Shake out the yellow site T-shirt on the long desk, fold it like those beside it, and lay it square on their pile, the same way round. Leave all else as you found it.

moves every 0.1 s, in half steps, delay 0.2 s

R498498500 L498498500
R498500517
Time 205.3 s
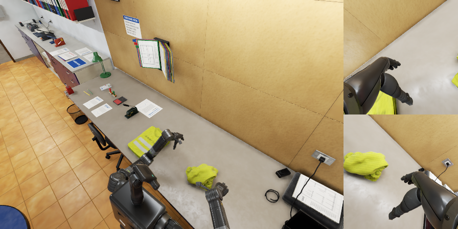C543 R553781370500600499562501578096t515488623i521606624m504606625r487607622l472604602e539722272 L498794481501600500437500422096t515512623i521394624m504394625r487393622l472396602e431803449

R497502542
R498506572
R495512599 L496498501
R494518612e522458628
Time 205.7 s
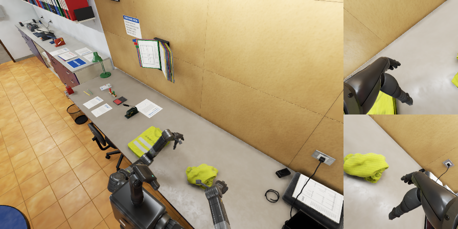C543 R553782375500600499562501578096t515488623i521606624m504606625r487607622l472604602e539719276 L498794481501600500437500422096t515512623i521394624m504394625r487393622l472396602e431803449

R496520613e537494623
R500524602e546522607
R501528590e545534594
R498532576e539540582
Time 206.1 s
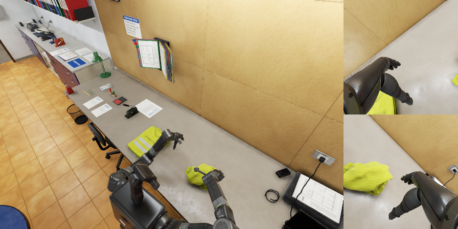C543 R553786397500600498562502579096t515488623i521606624m504606625r487607622l472604602e544711300 L498795481501600500437500422096t515512623i521394624m504394625r487393622l472396602e431803449

R494532565e534544568
R493534551e531546555
R494532538e526544543
R498538527e524544534
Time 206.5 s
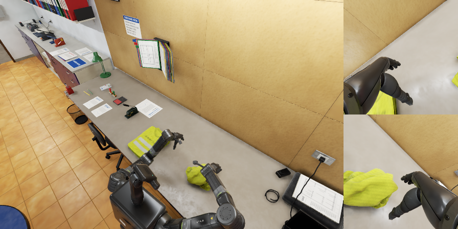C543 R553793412499600499562501579096t515488623i521606624m504606625r487607622l472604602e551718317 L498795481501600500437500422096t515512623i521394624m504394625r487393622l472396602e431803449

R498544521e525550529
R498552519e521544528
R498558517e515536530
R497562515
